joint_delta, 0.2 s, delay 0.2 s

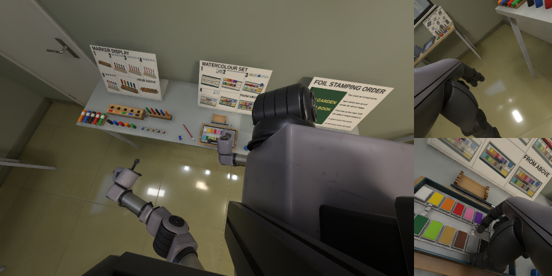R joints -42 -6 108 -40 -74 112, 123 -339 30, 5 5 -100, -19 -98 -6, 23, tips 14 20 124, 23 71 125, 5 45 62, -12 43 56, -28 39 51. L joints 34 -17 40 154 40 -160, 622 -24 60, 0 0 -100, -100 0 0, 96, tips 15 12 123, 26 -105 124, 5 -106 125, -16 -106 122, -40 -102 103. Torso joints 653. Base. Camera 170 -51 887, 6 -31 -95, -98 -19 0

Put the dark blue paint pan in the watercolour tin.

R589483491475477387504t500498500i500503500m500499510r500498507l500499506 B500500500
